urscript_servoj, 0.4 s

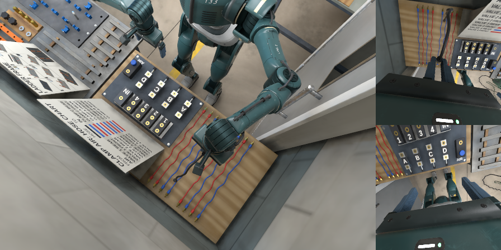R joints 100 24 -73 111 -73 106 -89, 349 -48 345, 0 0 -100, 0 -100 0, 110. L joints 117 43 -89 57 95 -109 8, 553 369 447, 13 -2 -99, -13 -99 0, 14. Torso joints 482. Base. Camera 641 366 1208, -15 -12 -98, -62 79 0
servoj([1.7476, 0.4102, -1.2694, 1.9353, -1.2762, 1.8520, -1.5489]) # right
rq_move(0) # right
servoj([2.0407, 0.7491, -1.5553, 0.9946, 1.6641, -1.9087, 0.1367]) # left
rq_move(222) # left
set_torso([0.482])
set_base([0.000, 0.000, 0.0000])

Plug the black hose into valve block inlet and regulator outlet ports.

servoj([1.7486, 0.4103, -1.2686, 1.9348, -1.2753, 1.8528, -1.5488]) # right
servoj([2.0472, 0.7527, -1.5486, 0.9993, 1.6628, -1.9083, 0.1332]) # left
rq_move(255) # left
set_base([0.000, 0.000, 0.0004])
